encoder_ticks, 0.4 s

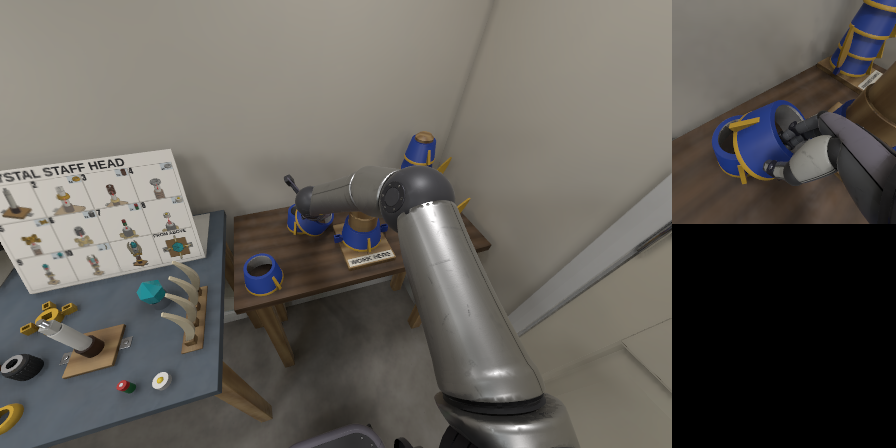R joints 114 7 27 71 96 35 -32, 679 -83 95, 42 44 -79, 38 -88 -28, 14, tips 13 24 105, 20 51 106, 5 51 106, -9 33 55. Torso joints 713. Base. Head -15 46. Camera 129 -22 627, 67 -18 -72, -26 -97 0
3350,2130,2353,2859,3138,2446,1688,14,13,24,105,20,51,106,5,51,106,-9,33,55,713,0,0,2048,1877,2571

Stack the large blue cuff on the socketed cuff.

3350,2131,2353,2859,3138,2446,1688,0,13,32,105,20,42,105,5,42,105,-9,33,55,713,0,0,2048,1877,2571
